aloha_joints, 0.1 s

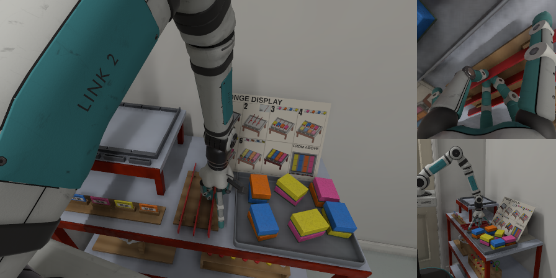R joints 10 46 114 0 20 -109, 511 -80 25, 0 0 -100, -14 99 0, 0, tips 0 -6 144, 105 -34 136, 6 6 147, -5 6 147, -105 -34 136. Torso joints 759. Base. Camera 99 -156 596, 76 20 -62, 29 -96 5
[0.178, 0.799, 1.990, 0.001, 0.349, -1.894, 0.00, 0.000, -0.006, 0.144, 0.105, -0.034, 0.136, 0.006, 0.006, 0.147, -0.005, 0.006, 0.147, -0.105, -0.034, 0.136, 0.759, 0.000, 0.000, 0.000]

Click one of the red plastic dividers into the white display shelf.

[0.178, 0.799, 1.990, 0.002, 0.349, -1.894, 0.17, 0.000, 0.020, 0.123, 0.099, -0.032, 0.140, -0.013, -0.018, 0.122, 0.013, -0.019, 0.123, -0.099, -0.032, 0.140, 0.759, 0.000, 0.000, 0.000]
